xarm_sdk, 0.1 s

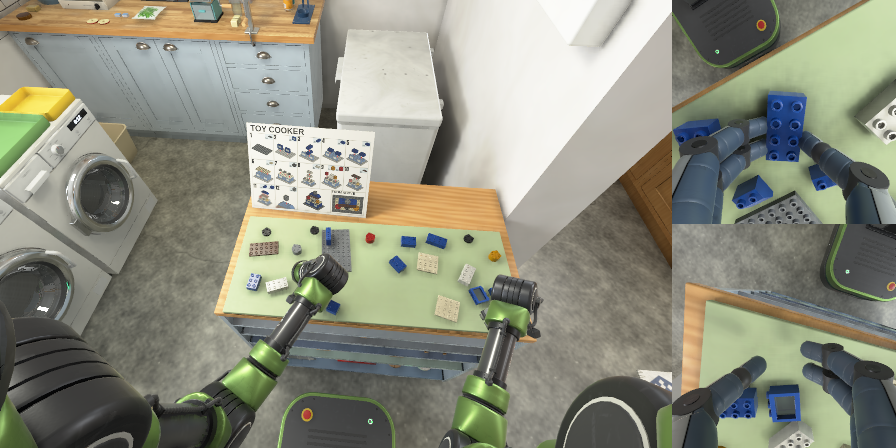R 405 -416 56, 0 0 -100, -37 93 0, 32, tips 0 -25 145, 12 24 147, -12 24 147. L 437 114 34, 0 0 -100, 53 85 0, 24, tips 0 21 146, 12 -21 147, -12 -20 147. Base. Camera 103 5 902, 56 5 -83, 9 -100 0
right.set_servo_cartesian([405.2, -416.0, 56.4, -179.9, 0.1, -158.4])
right.set_gripper_position(217)
right.move_thumb(0.0, -25.2, 145.2)
right.move_index(11.5, 23.7, 146.5)
right.move_middle(-11.5, 24.5, 146.5)
left.set_servo_cartesian([437.0, 113.7, 33.7, 179.8, -0.1, 148.1])
left.set_gripper_position(162)
left.move_thumb(0.0, 20.6, 146.1)
left.move_index(11.5, -21.3, 147.1)
left.move_middle(-11.5, -19.8, 147.0)
base.move(0.0, 0.0, 0.0)

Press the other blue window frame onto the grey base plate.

right.set_servo_cartesian([405.7, -416.2, 56.2, -180.0, 0.1, -158.4])
right.set_gripper_position(216)
right.move_thumb(0.0, -25.8, 145.3)
right.move_index(11.5, 24.3, 147.2)
right.move_middle(-11.5, 24.6, 146.3)
left.set_servo_cartesian([437.2, 113.9, 31.4, 179.8, -0.2, 148.1])
left.set_gripper_position(61)
left.move_thumb(0.0, 19.7, 145.6)
left.move_index(11.5, -14.8, 146.6)
left.move_middle(-11.5, -16.4, 146.5)
